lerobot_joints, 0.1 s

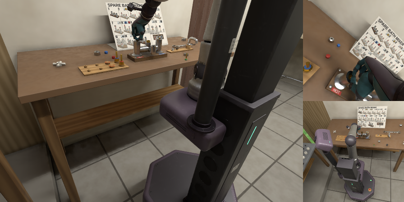R joints 37 5 45 107 -15 32 16, 524 47 940, 1 0 -100, 100 0 0, 0, tips 17 36 106, 20 52 108, 6 44 65, -10 43 57, -22 42 52. Torso joints 511. Base. Camera -298 524 1151, 69 -50 -53, -56 -83 5
{"j1.pos": 36.9, "j2.pos": 5.5, "j3.pos": 44.7, "j4.pos": 107.3, "j5.pos": -14.6, "j6.pos": 32.3, "j7.pos": 15.9, "grip.pos": 0, "thumb_x.pos": 17.4, "thumb_y.pos": 36.3, "thumb_z.pos": 106.3, "index_x.pos": 19.6, "index_y.pos": 52.1, "index_z.pos": 107.8, "middle_x.pos": 6.5, "middle_y.pos": 44.2, "middle_z.pos": 64.5, "ring_x.pos": -9.6, "ring_y.pos": 42.7, "ring_z.pos": 57.1, "little_x.pos": -21.7, "little_y.pos": 41.5, "little_z.pos": 52.1, "t1.pos": 511.1, "forward.pos": 0.0, "left.pos": 0.0, "turn_left.pos": 0.0}

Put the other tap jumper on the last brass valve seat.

{"j1.pos": 36.8, "j2.pos": 5.6, "j3.pos": 44.7, "j4.pos": 107.4, "j5.pos": -14.8, "j6.pos": 32.3, "j7.pos": 16.1, "grip.pos": 1, "thumb_x.pos": 17.4, "thumb_y.pos": 32.3, "thumb_z.pos": 106.3, "index_x.pos": 18.6, "index_y.pos": 56.1, "index_z.pos": 107.8, "middle_x.pos": 6.4, "middle_y.pos": 44.4, "middle_z.pos": 65.2, "ring_x.pos": -9.7, "ring_y.pos": 42.9, "ring_z.pos": 57.0, "little_x.pos": -21.4, "little_y.pos": 41.5, "little_z.pos": 52.1, "t1.pos": 511.1, "forward.pos": 0.0, "left.pos": 0.1, "turn_left.pos": 0.0}
